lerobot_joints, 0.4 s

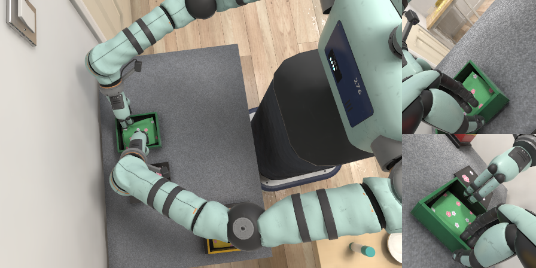R joints 63 28 -38 49 110 -85 -44, 608 -122 35, 0 0 -100, 9 100 0, 14, tips 13 26 105, 17 53 105, 3 53 105. L joints 81 20 -76 45 135 -66 -52, 577 -19 42, -1 0 -100, 9 100 0, 14, tips 12 -26 105, 17 -52 105, 4 -53 105. Torso joints 210. Base. Camera 440 169 918, -3 -21 -98, -97 23 -2
{"right_j1.pos": 63.3, "right_j2.pos": 27.8, "right_j3.pos": -37.6, "right_j4.pos": 49.4, "right_j5.pos": 109.7, "right_j6.pos": -84.6, "right_j7.pos": -44.4, "right_grip.pos": 17, "right_thumb_x.pos": 12.9, "right_thumb_y.pos": 26.2, "right_thumb_z.pos": 104.6, "right_index_x.pos": 17.4, "right_index_y.pos": 52.8, "right_index_z.pos": 105.0, "right_middle_x.pos": 3.0, "right_middle_y.pos": 52.9, "right_middle_z.pos": 105.0, "left_j1.pos": 80.8, "left_j2.pos": 20.1, "left_j3.pos": -76.2, "left_j4.pos": 44.7, "left_j5.pos": 135.0, "left_j6.pos": -66.0, "left_j7.pos": -51.7, "left_grip.pos": 17, "left_thumb_x.pos": 12.5, "left_thumb_y.pos": -26.3, "left_thumb_z.pos": 104.7, "left_index_x.pos": 17.5, "left_index_y.pos": -52.1, "left_index_z.pos": 105.4, "left_middle_x.pos": 3.7, "left_middle_y.pos": -52.7, "left_middle_z.pos": 104.9, "t1.pos": 210.2, "forward.pos": 0.0, "left.pos": 0.0, "turn_left.pos": 0.0}

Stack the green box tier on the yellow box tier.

{"right_j1.pos": 63.3, "right_j2.pos": 27.4, "right_j3.pos": -37.5, "right_j4.pos": 48.4, "right_j5.pos": 109.6, "right_j6.pos": -84.4, "right_j7.pos": -45.2, "right_grip.pos": 17, "right_thumb_x.pos": 13.0, "right_thumb_y.pos": 25.9, "right_thumb_z.pos": 104.3, "right_index_x.pos": 17.3, "right_index_y.pos": 53.2, "right_index_z.pos": 105.0, "right_middle_x.pos": 2.9, "right_middle_y.pos": 53.3, "right_middle_z.pos": 105.1, "left_j1.pos": 79.9, "left_j2.pos": 18.8, "left_j3.pos": -75.8, "left_j4.pos": 42.5, "left_j5.pos": 134.8, "left_j6.pos": -66.0, "left_j7.pos": -53.3, "left_grip.pos": 17, "left_thumb_x.pos": 12.3, "left_thumb_y.pos": -26.4, "left_thumb_z.pos": 104.7, "left_index_x.pos": 17.4, "left_index_y.pos": -52.1, "left_index_z.pos": 105.4, "left_middle_x.pos": 3.7, "left_middle_y.pos": -52.0, "left_middle_z.pos": 104.8, "t1.pos": 210.2, "forward.pos": 0.1, "left.pos": 0.1, "turn_left.pos": 0.0}
